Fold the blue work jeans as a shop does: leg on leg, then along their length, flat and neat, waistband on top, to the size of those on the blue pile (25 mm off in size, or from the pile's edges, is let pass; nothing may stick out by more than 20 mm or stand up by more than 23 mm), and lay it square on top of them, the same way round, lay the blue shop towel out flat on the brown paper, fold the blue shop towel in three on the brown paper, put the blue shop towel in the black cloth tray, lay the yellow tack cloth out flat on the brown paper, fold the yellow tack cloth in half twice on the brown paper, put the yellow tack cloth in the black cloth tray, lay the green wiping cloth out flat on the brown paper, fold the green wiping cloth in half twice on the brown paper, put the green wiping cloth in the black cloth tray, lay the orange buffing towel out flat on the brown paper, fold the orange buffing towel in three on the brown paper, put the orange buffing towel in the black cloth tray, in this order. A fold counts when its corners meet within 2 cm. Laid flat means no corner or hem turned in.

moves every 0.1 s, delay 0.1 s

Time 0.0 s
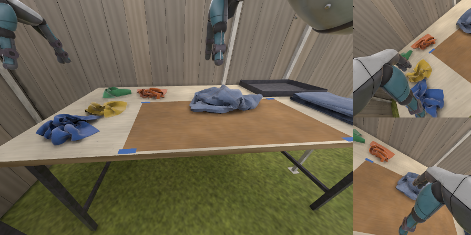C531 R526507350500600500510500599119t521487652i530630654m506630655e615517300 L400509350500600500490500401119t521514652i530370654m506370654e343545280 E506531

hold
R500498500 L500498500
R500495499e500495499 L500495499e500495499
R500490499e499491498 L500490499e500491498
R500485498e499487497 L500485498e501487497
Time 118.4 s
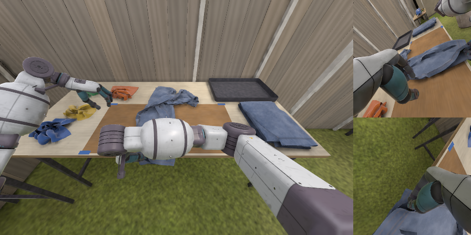C545 R455640320553578532416553509000t519548654i526563655m505561655e557600321 L399602378516599506407517467035t521470653i530414655m506414654e354598270 E500545

hold
L499500500
hold
hold
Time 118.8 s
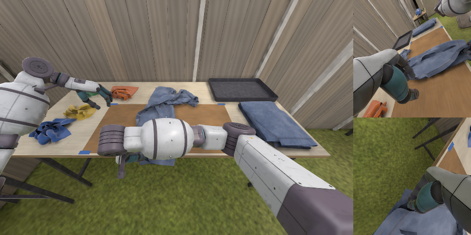C545 R455640320553578532416553509000t519548654i526563655m505561655e557600321 L399602378516599506407517467035t521470653i530414655m506414654e354598269 E500545

hold
Rt504524490i502482493m502493496
Rt503510496i503496498m501504499
Rt502493499i503511500m501510498
Rt502489500i503517501m500517500
Rt502488500i503519500m500518501
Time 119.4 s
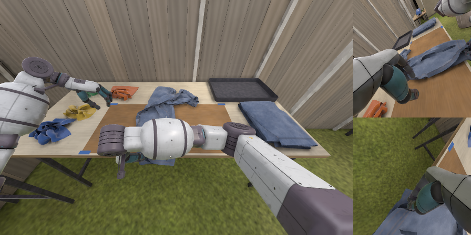C545 R455640320553578532416553509000t520546653i528564655m506565654e557600321 L399602378516599506407517467035t521470653i530414655m506414654e354598269 E500545

Rt501491500i502513499m500511501
Rt500497500i501504499m500504500
hold
hold
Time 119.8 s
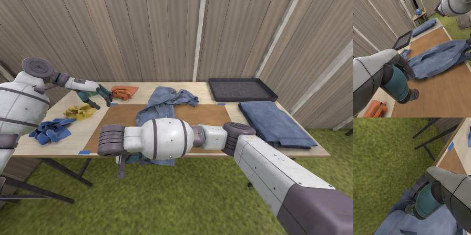C545 R455640320553578532416553509026t521535653i530581654m506581654e557600321 L399602378516599506407517467035t521470653i530414655m506414654e354598269 E500545

hold
R493499500
R486499499
R482499499
R483498499
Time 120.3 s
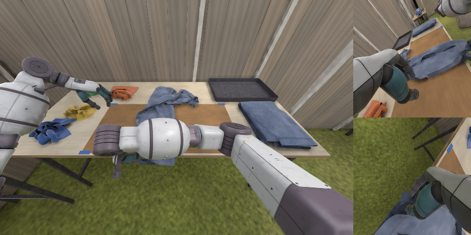C545 R451640320553578532416553509026t521535653i530581654m506581654e554600321 L399602378516599506407517467035t521470653i530414655m506414654e353598270 E500545

R485496497
R487495495e487495502
R489494491e488487507
R491492488e489481510
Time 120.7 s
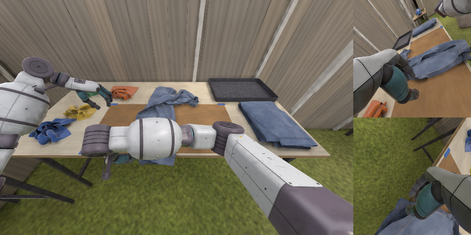C545 R445638319553578532416553509026t521535653i530581654m506581654e547599321 L399602378516599506407517467035t521470653i530414655m506414654e354598270 E500545

R491490486e490484508
R493488488499500501500e492483508
R501484492499502504500e504480509
R508479496499505507500
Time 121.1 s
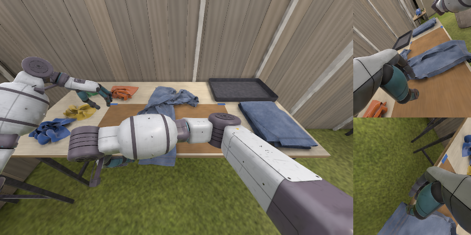C545 R442633313552579532415552509026t521535653i530581654m506581654e542591325 L399602378516599506407517467035t521470653i530414655m506414654e354598270 E500545

R511476499499506508500e520494503
R511478499499505508500
R506486500499503505500
R502496500
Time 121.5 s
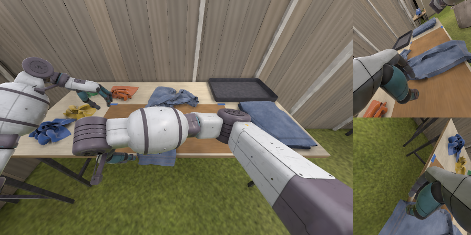C545 R445624312545585528411542515026t521535653i530581654m506581654e549587327 L399602378516599506407517467035t521470653i530414655m506414654e353598269 E500545

hold
hold
hold
hold
